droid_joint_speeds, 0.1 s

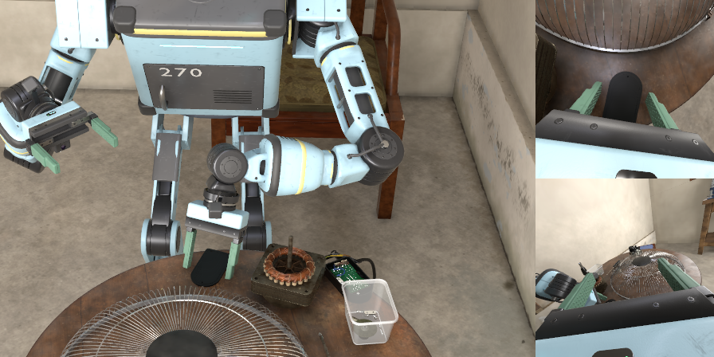R joints 45 24 6 138 -119 60 -9, 508 -191 268, 75 66 -7, 66 -75 -4, 110. L joints 91 23 -75 109 -143 85 59, 527 29 16, 43 -16 -89, -33 -94 1, 78. Torso joints 280. Camera 1764 114 1135, -81 2 -59, 0 100 3

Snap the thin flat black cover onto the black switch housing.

[0.00, 0.00, 0.00, 0.00, 0.00, 0.00, 0.00, 0.00, 0.00, 0.00, 0.00, 0.00, 0.00, 0.00, 0.00, 0.57, 0.000]
